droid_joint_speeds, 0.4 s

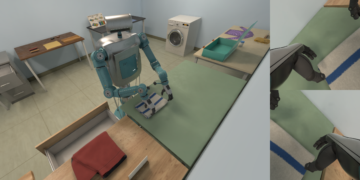R joints 31 11 -35 95 9 -88 36, 493 -117 878, -18 1 -98, 98 -3 -18, 64, tips 15 7 124, 21 86 125, 4 86 125. L joints 33 11 -38 93 11 -87 35, 497 103 878, -18 1 -98, -98 3 18, 65, tips 15 -7 124, 21 -86 125, 4 -87 125. Torso joints 376. Base. Camera 963 -638 1745, -58 47 -67, 68 73 -7

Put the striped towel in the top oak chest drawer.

[-0.09, -0.01, -0.04, -0.19, -0.07, 0.26, 0.02, 0.33, 0.000, 0.000, 0.000, 0.000, 0.000, 0.000, 0.000, 0.000, 0.000, -0.06, 0.01, -0.08, -0.21, -0.03, 0.29, 0.05, 0.33, 0.000, 0.000, 0.000, 0.000, 0.000, 0.000, 0.000, 0.000, 0.000, 0.000, 0.000, 0.000, 0.000]
